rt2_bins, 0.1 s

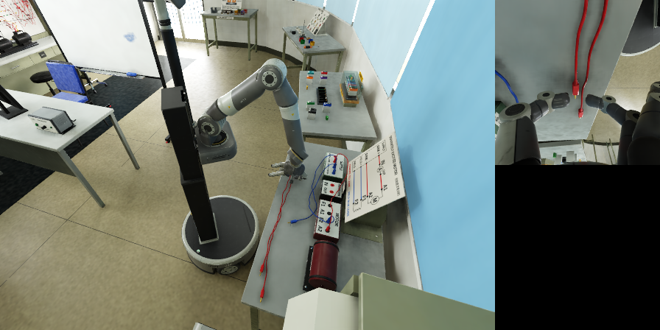R 464 -154 33, 12 30 -94, -83 55 7, 25, tips 0 -25 157, 30 125 157, 0 23 160, -30 125 157. Base. Camera -4 -1007 1062, 16 70 -70, 97 -25 -3

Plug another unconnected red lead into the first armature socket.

0 128 128 123 128 128 128 213 128 128 128 128 128 128 128 128 128 128 128 128 128 128 128
